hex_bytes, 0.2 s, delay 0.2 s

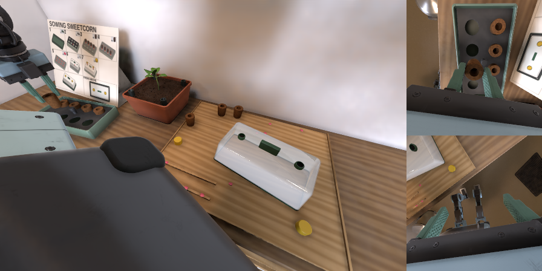R 237 130 -39, 0 100 0, 70 0 -72, 110. L -510 268 424, -9 99 5, 48 0 88, 35. Base. Head 46 48. Camera 401, 0 74 67, 100 0 0

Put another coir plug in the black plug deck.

80080080080080080000093B7CA8DB811803702B9C800800800800800
